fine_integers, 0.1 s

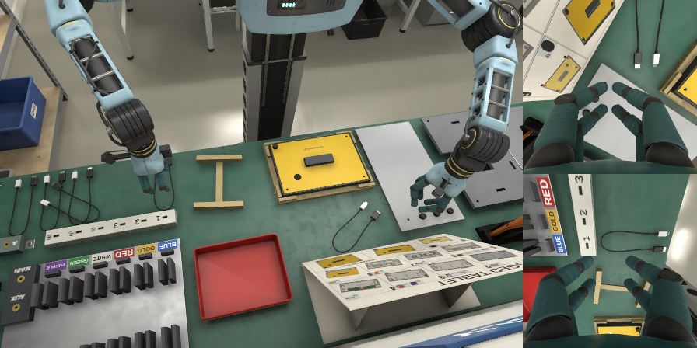R 364 -418 941, -1 0 -100, -100 1 1, 42, tips 19 -30 131, 19 29 131, -19 29 131, -19 -29 131. L 542 244 900, 10 -18 -98, -85 -53 1, 5, tips 19 10 131, 19 -11 131, -19 -11 131, -19 11 131. Base. Camera 797 -282 1631, -49 15 -86, 22 98 5
36413,-41833,94057,22105,-22238,-164,4237,1879,-2953,13120,1857,2904,13105,-1857,2906,13085,-1857,-2912,13130,54227,24376,89999,26422,-14584,2749,482,1856,1046,13111,1857,-1056,13100,-1857,-1067,13127,-1857,1052,13066,0,0,0

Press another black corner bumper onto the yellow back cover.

36414,-41830,94052,22096,-22229,-157,4259,1879,-2918,13056,1857,2941,13110,-1857,2940,13090,-1857,-2945,13135,56415,27060,87622,26205,-15047,2790,445,1856,1042,13114,1857,-1027,13118,-1857,-1044,13065,-1857,1087,13079,3,7,0
